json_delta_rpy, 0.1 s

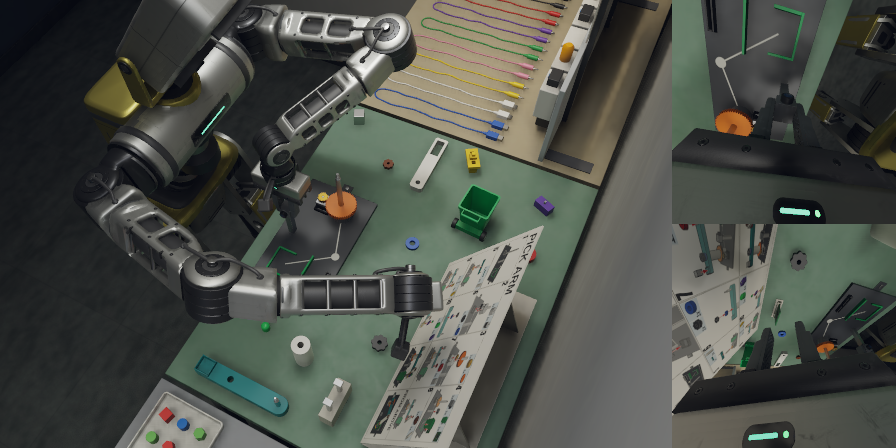R 547 -94 174, -19 33 -93, -86 -50 0, 31. L 221 22 101, 0 -1 -100, -100 -1 0, 25. Base. Camera 739 -546 1231, -31 43 -85, 88 48 -7

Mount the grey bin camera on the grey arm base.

{"left": {"grip": 0.37}}
